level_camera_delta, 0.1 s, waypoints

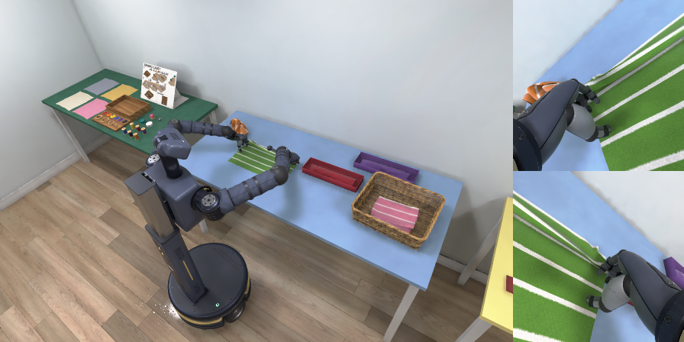R 72 1320 1419, -3 100 2, 60 0 80, 30, tips 15 16 125, 15 78 126, 7 44 74, -10 41 66, -21 39 60. L -222 1320 1628, 2 100 -3, -60 -1 -80, 31, tips 15 -15 125, 15 -78 126, 7 -43 74, -10 -40 66, -21 -39 60. Base. Camera 1336, -7 69 72, 99 10 0

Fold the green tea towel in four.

R500506500500500500499t500501500i500500500m500500500l500500499 L500507500500500500499t500500500i500501500m500500500r500500500l500500500
